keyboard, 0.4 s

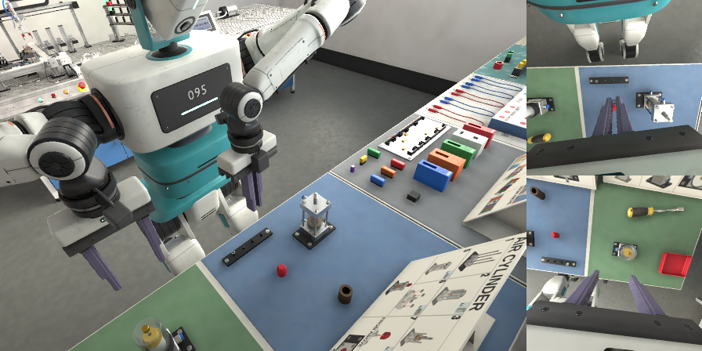R -256 451 298, 0 100 0, -76 0 -65, 71. L -56 502 494, 0 100 0, 68 0 74, 9. Base. Camera 684, -4 65 76, 100 7 0

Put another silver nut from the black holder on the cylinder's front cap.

L> d84 r2 w8 q42 x9
